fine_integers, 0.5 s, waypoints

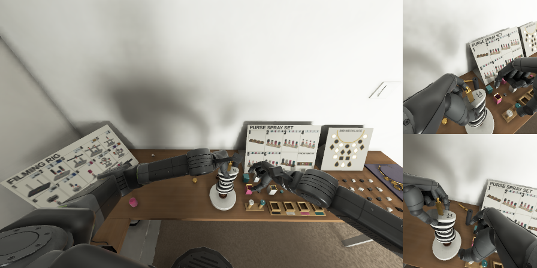R 400 -102 1001, -6 46 -89, 99 12 0, 43, tips 15 7 125, 15 86 125, 7 44 74, -10 40 66, -22 39 59. L 410 -4 1010, 3 -43 -90, -100 -7 0, 25, tips 16 -20 124, 15 -74 125, 6 -45 63, -10 -43 56, -22 -41 51. Base. Head 15 42. Camera 73 21 1496, 72 20 -66, 26 -97 0
39989,-10178,100100,-18160,-20581,-4504,4348,1514,657,12459,1481,8624,12547,653,4386,7391,-992,4006,6578,-2154,3911,5921,41020,-354,101011,20488,-19090,4707,2460,1580,-1994,12412,1540,-7372,12512,641,-4537,6252,-1045,-4285,5581,-2184,-4148,5081,0,0,0,2640,7243

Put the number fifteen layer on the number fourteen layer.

39992,-10188,100102,-18168,-20591,-4501,4345,1571,680,12458,1461,8651,12541,654,4387,7402,-993,4006,6591,-2133,3913,5926,41093,-333,101098,20492,-19089,4718,3304,1580,-1394,12412,1540,-7972,12512,641,-4434,7286,-930,-3847,6254,-2084,-3948,5581,9,20,-5,2662,7244
